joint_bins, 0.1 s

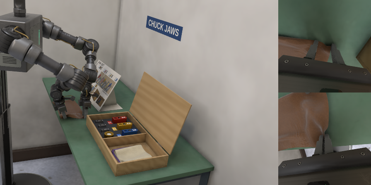R joints 64 0 -124 108 -48 -51 -14, 305 28 19, 21 28 -93, 37 -91 -19, 3. L joints 75 5 -123 89 -56 -15 15, 431 76 13, 1 1 -100, 37 -93 0, 38. Torso joints 924. Base. Camera 562 -1684 880, 11 93 -35, 99 -8 12

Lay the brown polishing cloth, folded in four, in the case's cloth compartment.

128 128 128 128 128 128 128 0 128 129 128 129 128 127 129 81 128 128 128 128
